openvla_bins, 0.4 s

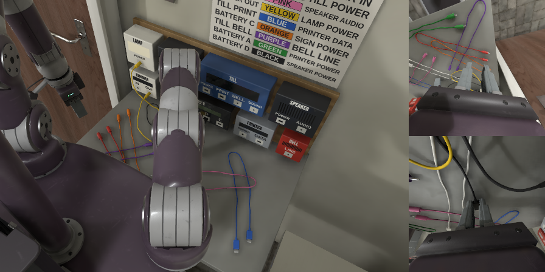R -34 46 1079, 18 82 55, 76 -47 45, 16. L -373 -80 922, 5 56 83, -59 -65 48, 25. Base. Camera 896, 6 -63 -78

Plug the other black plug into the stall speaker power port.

154 103 86 132 97 89 0 128 128 128 128 128 128 67 128 128 128
